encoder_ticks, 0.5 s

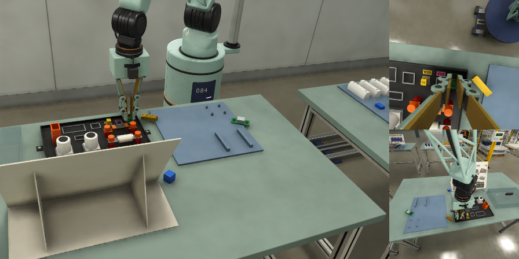R joints 46 31 119 0 30 135, 481 -469 841, 0 0 -100, 2 100 0, 13. Torso joints 5. Base. Camera 1671 -789 1617, -74 37 -56, 38 92 10
2573,2405,3399,2050,2387,3579,13,5,0,0,2048

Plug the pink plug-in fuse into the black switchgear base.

2574,2406,3399,2051,2385,3578,23,5,0,0,2048
